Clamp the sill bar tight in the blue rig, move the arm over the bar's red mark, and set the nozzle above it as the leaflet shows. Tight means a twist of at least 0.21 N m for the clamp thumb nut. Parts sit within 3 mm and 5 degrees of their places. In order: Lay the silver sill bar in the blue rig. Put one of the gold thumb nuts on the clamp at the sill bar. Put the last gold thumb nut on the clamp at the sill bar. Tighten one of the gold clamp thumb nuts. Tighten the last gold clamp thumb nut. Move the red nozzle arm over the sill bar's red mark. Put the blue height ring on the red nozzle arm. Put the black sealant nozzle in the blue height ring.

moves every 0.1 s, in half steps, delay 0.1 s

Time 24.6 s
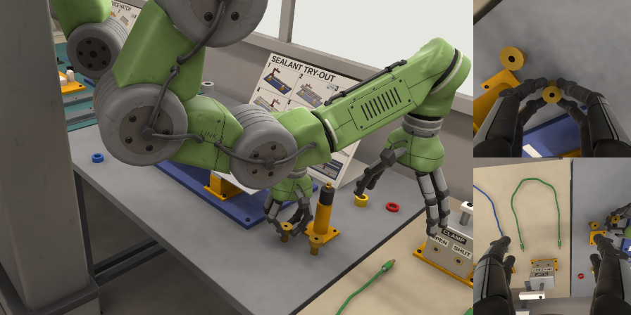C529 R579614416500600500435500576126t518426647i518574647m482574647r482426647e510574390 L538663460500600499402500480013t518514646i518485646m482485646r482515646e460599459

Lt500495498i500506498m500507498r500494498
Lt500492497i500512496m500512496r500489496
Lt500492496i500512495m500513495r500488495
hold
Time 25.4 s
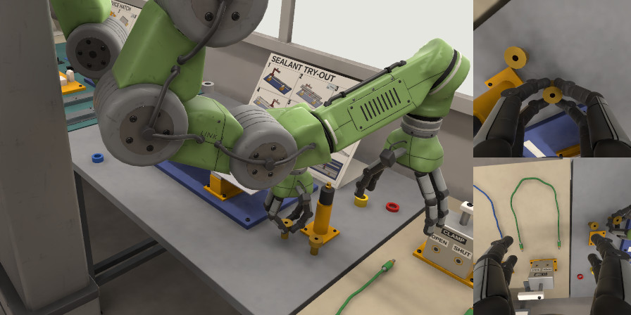C529 R579615417499600500434500575119t518432647i518568647m482568647r482432647e510574390 L538659459500600499402500479004t519510645i518490645m482489645r482512645e460599459

R485520514500482500500t500507500i500489500m500489500r500511500 L496414502500478500500t499495498i500509497m500509496r500490496
R484522517500480500500t500505500i500489500m500489500r500511500e489508501 L490402511500470500500t500494498i500510496m500510496r500488496e508492503
R483522519502480499500t500505500i500489500m500489500r500511500e489508501 L481398525501466502500t500493497i500511495m500511495r500488495e510488506
R484524519500480500500t500506500i500489500m500489500r500511500 L464410550501464502500
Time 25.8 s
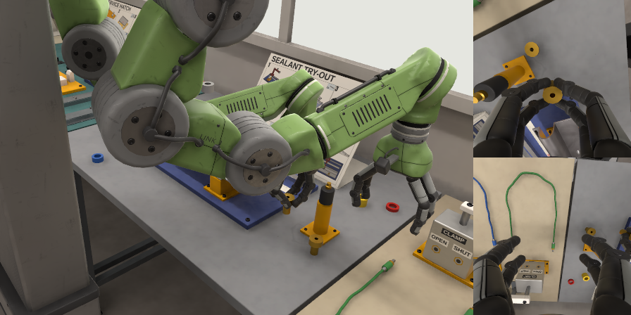C529 R576620420499600500423499564092t518444647i518552647m482552647r482448647e508577390 L536638462501600500408501460002t519509645i518490645m482489645r482512645e461597460

R484524517499478498500t500507500i500489500m500489500r500511500 L449430573501464502500
R482524518499478498500t500508500i500489500m500489500r500511500 L435460591499464503500
R480522518502480499500t500509500i500489500m500489500r500511500 L430478600499464503500
R482524518502480499500t500509500i500488500m500488500r500512500 L431488602501464502500
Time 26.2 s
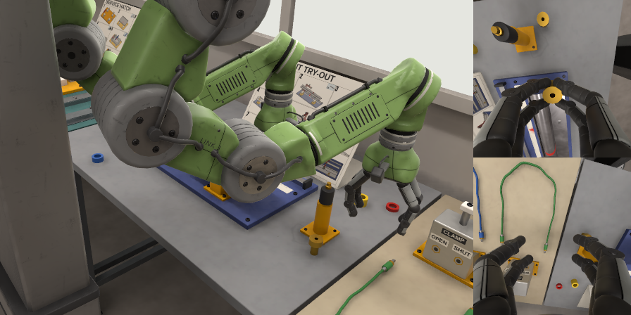C529 R573626424500600500414500552069t518453647i518538647m482538647r482462647e506581390 L524628479501600499422500438002t519509645i518491645m482490645r482512645e454594464

R485526516500480500500t500509500i500488500m500488500r500512500 L434488598501464502500
R486526518500480500500t500509500i500494500m500494500r500506500 L436492597501464502500
R484526519500480500500t500512499i500495499m500495499r500505499 L434494598501462502500
R482524518500480500500t500512499 L433492596503462501500
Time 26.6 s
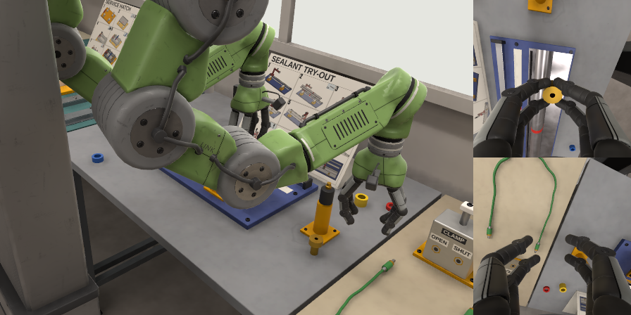C529 R570631427500600500409500541049t518464647i518529647m482529647r482471647e505583390 L513626497501600499438500422002t519509645i518491645m482490645r482512645e448592467

R484522517502480499500t500507498i500486496m500486496r500514496 L433488596503464501500
R482522518502480499500t500501500i500499500m500499500r500501500 L430488595501464502500
R481524520500480500500t500502500i500497500m500497500r500502500 L426490595501464502500
R483522519500480500500t500513497i500487496m500487496r500513496 L424494592503464501500
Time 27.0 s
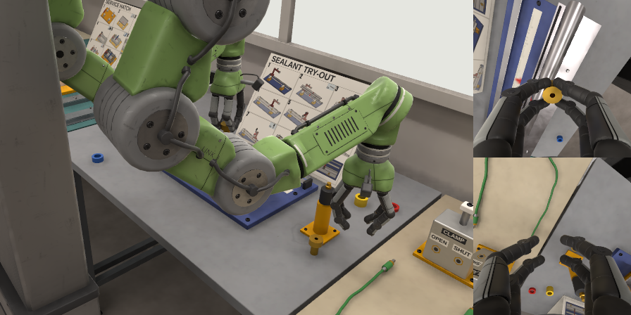C529 R567636431500600500404500527034t518472646i518522645m482522645r482478645e503586390 L499624517501600499460499408002t519508645i518491645m482490645r482512645e444590471

R483522519500478500500t500500501i500503501m500503501r500497501 L422498586504464503500
R483520519500478500500t500497502i500507502m500507502 L416504580502464504500
R483518519502480499500t500494502 L412508576501464502500
R481516520502480499500t500499500 L409510575500464500500
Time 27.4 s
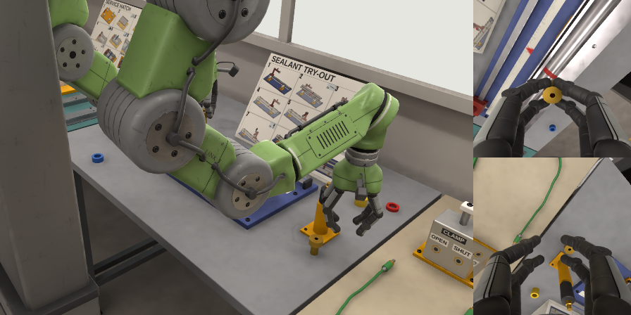C529 R564641436500600500400500510034t518474647i518524647m482524647r482476646e502588391 L481625536501600499488499401002t519508645i518491645m482490645r482512645e440590477

R480514523500480500500 L406510576503464501500
R480514523500480500500 L403510575503464501500
R481516525500480500500 L401510572501464502500
R478518524500480500500 L401510572501464502500
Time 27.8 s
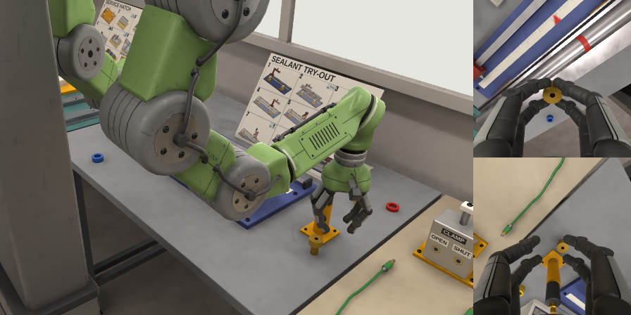C529 R560644440500600500400500497035t518474646i518526647m482526647r482475647e502589391 L464627550501600500511500401002t519508645i518491645m482490645r482512645e438592482

R480518523502480499500 L403508571501464502500
R479518521502480499500 L405506570503466501500
R479516521500484500500 L409504568503472501500
R482516518500490500500 L418506561501482502500
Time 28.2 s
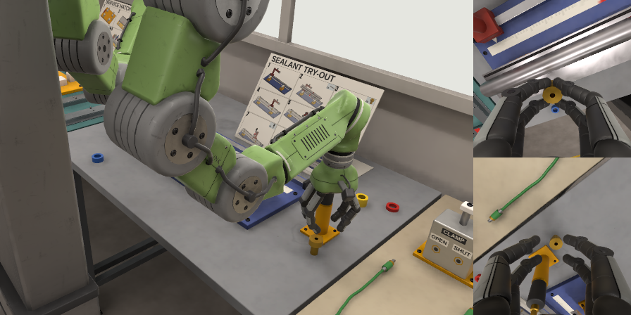C529 R555648446500600499402500481035t518474646i518526647m482526647r482475647e501591392 L442630567501600500537499407001t519508645i518491645m482490645r482512645e433592494

R486514513 L430510553
R493512508 L451514537
R497512504 L469512524
L486506509
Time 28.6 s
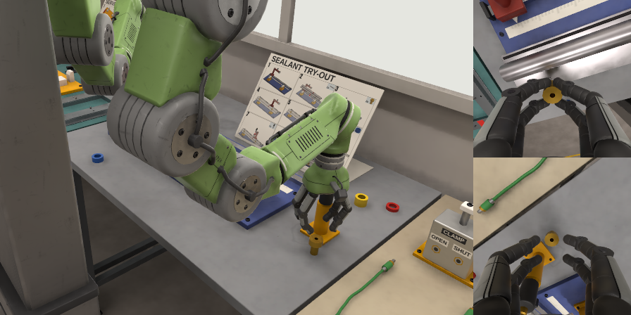C529 R553651449500600499402500480035t518474646i518526647m482526647r482475647e501592393 L430633576501600499540499408001t519508645i518491645m482490645r482512645e429590502

hold
hold
hold
Le500474491
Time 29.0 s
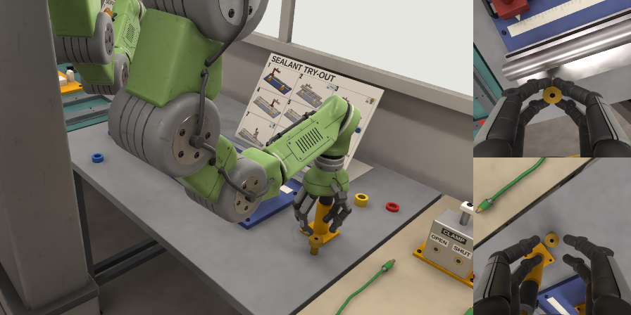C529 R553651449500600500402500480035t518474646i518526647m482526647r482475647e501592393 L430633576500600500540500408001t519508645i518491645m482490645r482512645e429590502

hold
Le500474491
R500498496 L502496495
Le499474489
Le502474490
Le500474491
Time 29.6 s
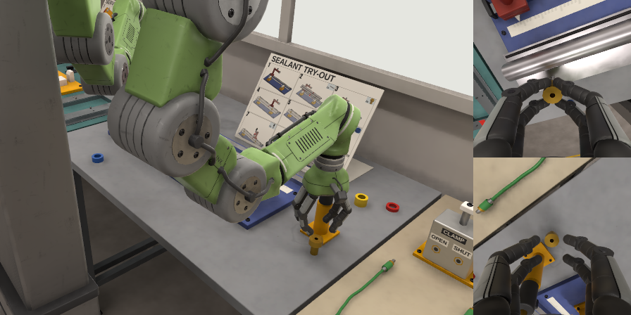C529 R553651449500600500402500480035t518474646i518526647m482526647r482475647e501592392 L430633576500600500540500408001t519508645i518491645m482490645r482512645e429590502

Le500474491
R499500498
hold
R499514498t500501500i500497500m500497500r500502500
R498538501t500507498i500489497m500489497r500510497
R498554501t500502499i500497499m500497499r500503499
R497550499t500507498i500490497m500490497r500510497
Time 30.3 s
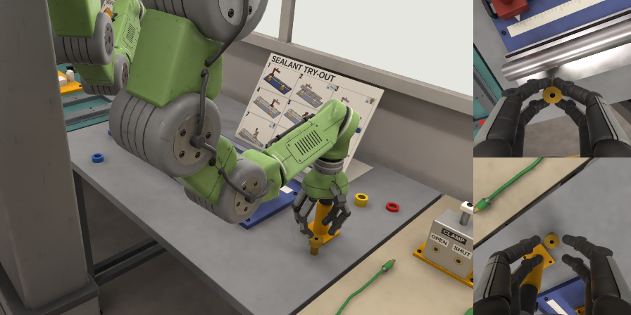C529 R553657449500600499402500480025t518478645i518520645m482520645r482480645e501593393 L430633576500600500540500408001t519508645i518491645m482490645r482512645e429590502

R499532498t500498501i500505501m500505501r500496501
R498514496r500495502
Rr500494502
hold
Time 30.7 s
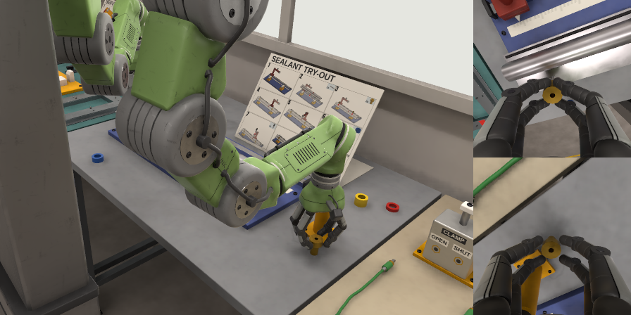C529 R553663449500600499402500480029t518477646i518522646m482522646r482478646e501594393 L430633576500600500540500408001t519508645i518491645m482490645r482512645e429590502

R501498497
hold
hold
R501500497
hold
